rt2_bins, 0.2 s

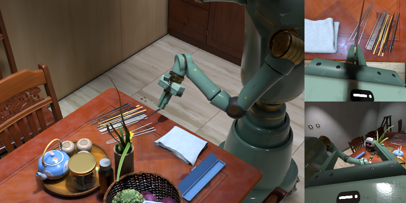R 418 -84 511, -6 100 -7, 99 7 11, 110. L 546 159 97, 46 35 -81, 60 -80 -1, 7. Camera 710 1598 1317, -7 -77 -64, -100 8 1

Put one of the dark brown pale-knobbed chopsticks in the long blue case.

0 128 128 128 128 128 128 0 104 155 126 128 128 133 255
